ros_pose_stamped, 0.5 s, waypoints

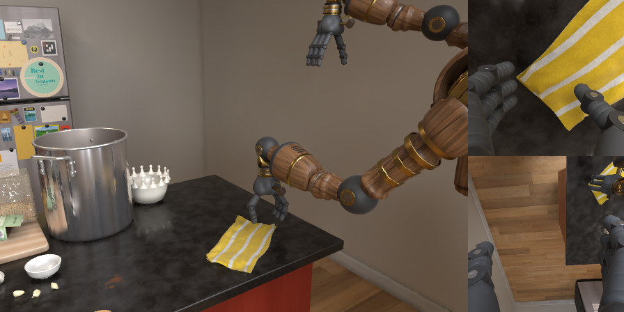R 667 15 1461, 0 0 -100, 0 100 0, 126, tips 0 -75 145, 23 74 147, 0 74 147, -23 74 147. L 645 294 967, -1 0 -100, 18 98 0, 69, tips 0 44 145, 23 -45 146, 0 -43 147, -23 -44 146. Camera -248 1031 1514, 79 -54 -28, -56 -83 0
right_pose: {position: {x: 0.6665, y: 0.0149, z: 1.4609}, orientation: {x: 0.000, y: -1.000, z: 0.000, w: 0.000}}
right_gripper: {position: 0.1261}
right_thumb: {thumb_x: 0.0000, thumb_y: -0.0753, thumb_z: 0.1451}
right_index: {index_x: 0.0230, index_y: 0.0736, index_z: 0.1467}
right_middle: {middle_x: 0.0000, middle_y: 0.0736, middle_z: 0.1467}
right_ring: {ring_x: -0.0230, ring_y: 0.0736, ring_z: 0.1467}
left_pose: {position: {x: 0.6447, y: 0.2943, z: 0.9669}, orientation: {x: -0.090, y: -0.996, z: 0.001, w: 0.004}}
left_gripper: {position: 0.0695}
left_thumb: {thumb_x: 0.0000, thumb_y: 0.0442, thumb_z: 0.1454}
left_index: {index_x: 0.0230, index_y: -0.0450, index_z: 0.1464}
left_middle: {middle_x: 0.0000, middle_y: -0.0429, middle_z: 0.1466}
left_ring: {ring_x: -0.0230, ring_y: -0.0439, ring_z: 0.1464}

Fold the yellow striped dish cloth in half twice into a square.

right_pose: {position: {x: 0.6664, y: 0.0152, z: 1.4609}, orientation: {x: 0.000, y: -1.000, z: 0.000, w: 0.000}}
left_pose: {position: {x: 0.6548, y: 0.2667, z: 0.9634}, orientation: {x: -0.086, y: -0.996, z: -0.013, w: 0.000}}
left_gripper: {position: 0.0543}
left_thumb: {thumb_x: 0.0000, thumb_y: 0.0357, thumb_z: 0.1448}
left_index: {index_x: 0.0230, index_y: -0.0354, index_z: 0.1464}
left_middle: {middle_x: 0.0000, middle_y: -0.0367, middle_z: 0.1467}
left_ring: {ring_x: -0.0230, ring_y: -0.0378, ring_z: 0.1464}
